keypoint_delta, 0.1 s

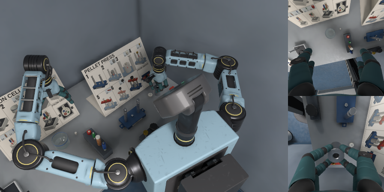R 69 983 895, 0 100 0, -70 0 72, 14, tips 20 -14 128, 19 16 130, -19 14 129, -19 -15 129. L -373 803 641, 0 100 0, 88 0 48, 112, tips 19 66 131, 19 -66 131, -19 -66 131, -19 66 131. Base. Camera 1165, 0 76 65, 100 0 0

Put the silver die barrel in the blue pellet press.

R443472471491500509510500490t498524487i500460471m500463473r500539471 L500500500 B500500500
